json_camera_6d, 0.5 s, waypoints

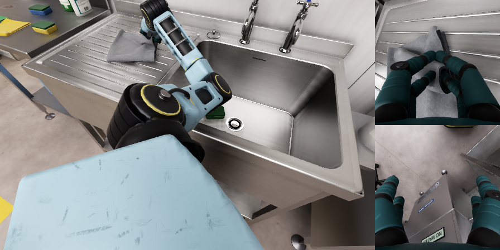R 427 301 109, 0 60 80, -34 -75 56, 112, tips 19 -66 131, 19 66 131, -19 66 131, -19 -66 131. L -149 -388 715, -23 -19 95, 88 37 29, 0, tips 19 4 132, 19 -9 132, -19 -10 132, -19 8 132. Camera 1301, 0 -59 -80
{"right": {"position": [0.427, 0.301, 0.109], "rotation": [-0.940, 0.275, -0.204, -0.342, -0.754, 0.560], "gripper": 0.112, "thumb": [0.019, -0.066, 0.131], "index": [0.019, 0.066, 0.131], "middle": [-0.019, 0.066, 0.131], "ring": [-0.019, -0.066, 0.131]}, "left": {"position": [-0.149, -0.388, 0.715], "rotation": [0.408, -0.909, -0.087, 0.883, 0.369, 0.290], "gripper": 0.000, "thumb": [0.019, 0.004, 0.132], "index": [0.019, -0.009, 0.132], "middle": [-0.019, -0.010, 0.132], "ring": [-0.019, 0.008, 0.132]}}

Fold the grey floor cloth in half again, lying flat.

{"right": {"position": [0.427, 0.301, 0.109], "rotation": [-0.940, 0.275, -0.204, -0.342, -0.755, 0.560], "gripper": 0.112, "thumb": [0.019, -0.066, 0.131], "index": [0.019, 0.066, 0.131], "middle": [-0.019, 0.066, 0.131], "ring": [-0.019, -0.066, 0.131]}, "left": {"position": [-0.153, -0.410, 0.695], "rotation": [0.302, -0.948, -0.100, 0.943, 0.282, 0.178], "gripper": 0.000, "thumb": [0.019, -0.001, 0.131], "index": [0.019, -0.002, 0.130], "middle": [-0.019, -0.003, 0.130], "ring": [-0.019, 0.000, 0.130]}}
